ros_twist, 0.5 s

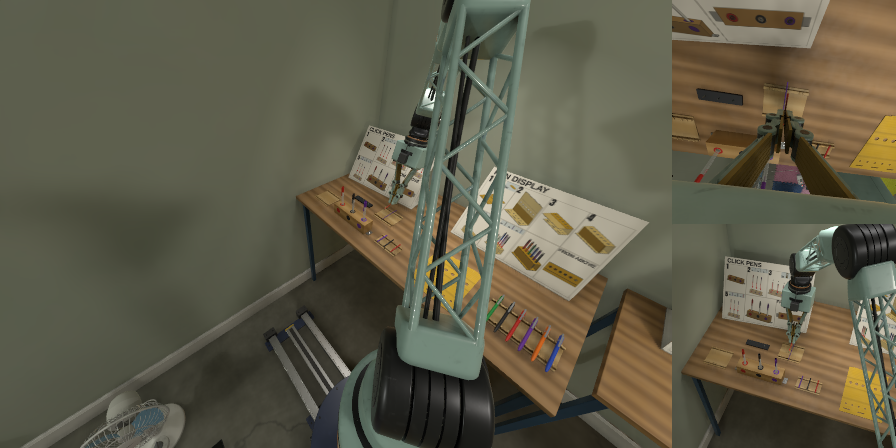R 512 -555 99, 0 26 -96, -100 -1 0, 2. Camera 45 157 684, 58 -47 -67, -63 -78 0

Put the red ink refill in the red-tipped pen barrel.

twist: {linear: {x: 0.084, y: 0.055, z: 0.123}, angular: {x: -0.58, y: -0.01, z: -0.02}}
gripper: {position: 0.000}
